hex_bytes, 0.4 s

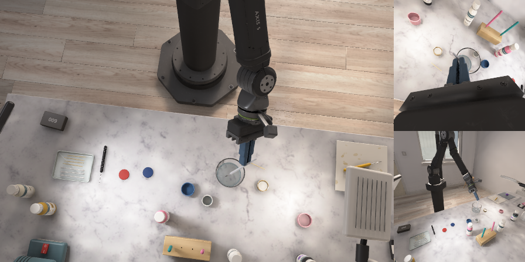R 111 880 133, -6 67 -74, -81 -47 -36, 4. Camera 1007, -2 97 23, 100 2 0

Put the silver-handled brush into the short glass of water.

7BA7DE849800800800FFF
